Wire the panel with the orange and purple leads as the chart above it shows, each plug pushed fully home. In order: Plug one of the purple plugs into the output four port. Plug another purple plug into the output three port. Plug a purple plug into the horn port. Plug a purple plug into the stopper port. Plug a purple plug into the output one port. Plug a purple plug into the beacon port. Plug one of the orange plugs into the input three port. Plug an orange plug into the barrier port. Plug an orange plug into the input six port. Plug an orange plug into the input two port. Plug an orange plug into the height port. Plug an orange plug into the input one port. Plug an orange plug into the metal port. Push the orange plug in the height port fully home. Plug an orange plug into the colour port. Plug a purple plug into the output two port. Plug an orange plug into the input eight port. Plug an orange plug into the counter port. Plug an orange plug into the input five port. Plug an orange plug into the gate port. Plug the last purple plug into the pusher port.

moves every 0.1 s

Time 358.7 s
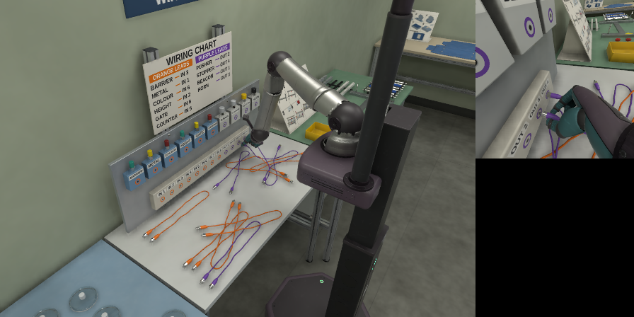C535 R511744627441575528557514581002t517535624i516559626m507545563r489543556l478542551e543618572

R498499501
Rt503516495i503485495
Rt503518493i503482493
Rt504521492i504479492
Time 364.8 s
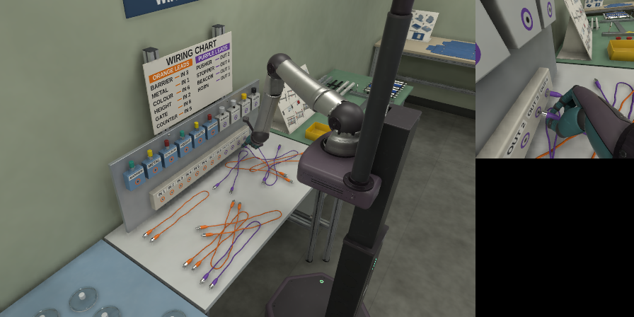C535 R511746628441575528557514581002t517536624i516560626m507545563r490543555l478542551e543620572

R497497502t502514495i502485495
Rt503516494i503482494
R497498501t503519493i503480493
Rt504521492i504477491
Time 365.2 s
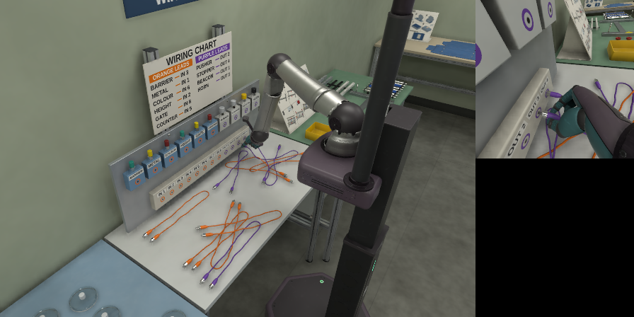C535 R511746628441575528557514581001t516536624i516560627m507545563r490543555l478542551e543620572

Rt504523490i504475489
Rt505525489i501472487
Ri496473487
Rt508519492i502478491
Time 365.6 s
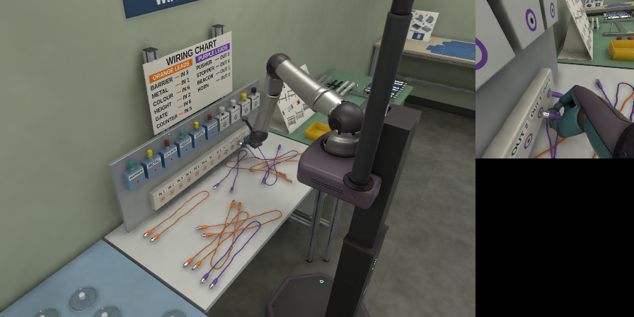C535 R509745628441575528557514581000t514538623i516558626m507545563r490543555l478542551e542620572

Rt508518493i503481493
Rt506510497i499488496m500500499
Rt505512496i496483493
Rt506515494i500482492
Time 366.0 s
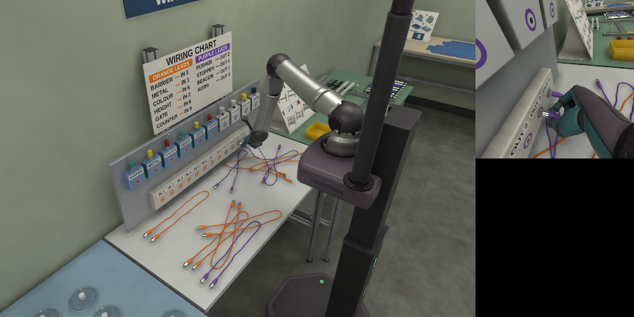C535 R510746628441575528556514581000t516537624i517558626m507545562r490543555l478542551e543620572

Rt506519492i502481492
Rt506521491m500500501
Rt506524490i504481492
Rt505526488i504478490
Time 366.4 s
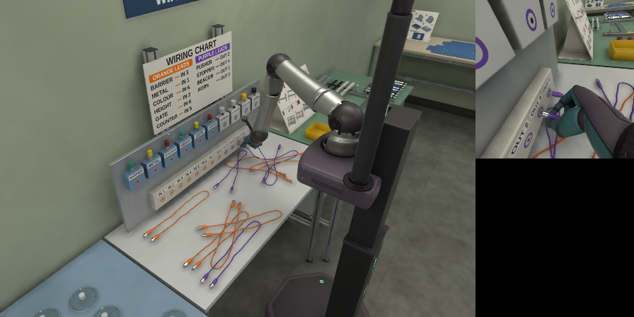C535 R510745628440575528556514581000t518537624i517557626m507545563r490543555l478542551e543620572

Rt505525489i503477490
Ri499474487
Ri502475488
hold
